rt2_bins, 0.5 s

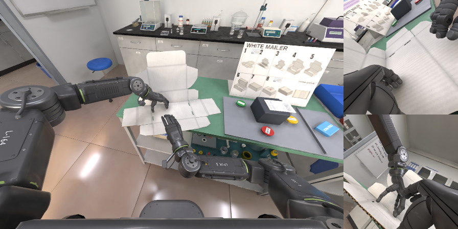R 443 26 831, 75 30 -60, 55 22 80, 81, tips 13 -11 103, 18 89 104, 4 90 105, -11 90 102, -24 87 86. L 580 66 815, 1 -1 -100, -37 93 -1, 66, tips 12 0 105, 18 -79 105, 3 -79 105, -10 -80 102, -23 -78 91. Base. Head 0 48. Camera 129 0 1270, 67 0 -74, 0 -100 0

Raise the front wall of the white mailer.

0 144 128 142 129 126 128 12 128 128 128 128 128 128 128 128 128 128 128 128 128 128 128 128 128 128 128 128 128 49 128 128 128 128 128 128 128 128 128 128 128 128 128 128 128 128 128 128 128 128
